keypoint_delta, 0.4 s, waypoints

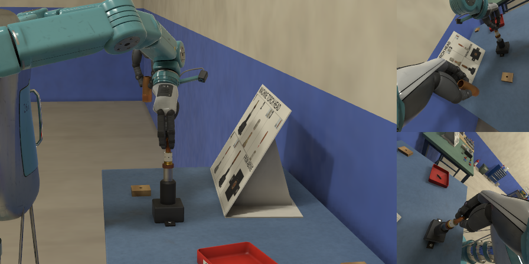R -65 358 1501, 1 100 -1, -13 -1 -99, 0, tips 5 42 122, 24 51 125, 6 53 126. L -139 266 1832, 0 100 0, -87 0 49, 18, tips 15 -31 124, 24 -64 125, 6 -63 124. Base. Camera 545, 0 22 98, 100 -2 0

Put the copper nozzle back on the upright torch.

R502499500490500526505500475t512482503i500516501m501514500 L500499499514501492488501507t503473489i497515495m500512495 B500501500
